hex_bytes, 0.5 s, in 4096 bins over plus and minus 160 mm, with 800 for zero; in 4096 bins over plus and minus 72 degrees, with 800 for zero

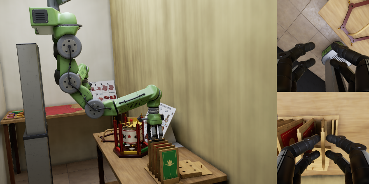R 62 464 1412, 0 100 0, -30 0 95, 10, tips 18 -12 147, 18 14 146, -18 12 147, -18 -14 146. L -432 355 2120, 0 100 -1, 89 0 -46, 30, tips 18 23 147, 18 -23 147, -18 -23 147, -18 23 147. Base. Camera 642, -1 14 99, 100 6 0

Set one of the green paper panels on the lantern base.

7FF808817800800800FFF7FF8267FC8007DD8028007E47FF800822803800800800800800800C2F800800800800800800800800800800800800800800800
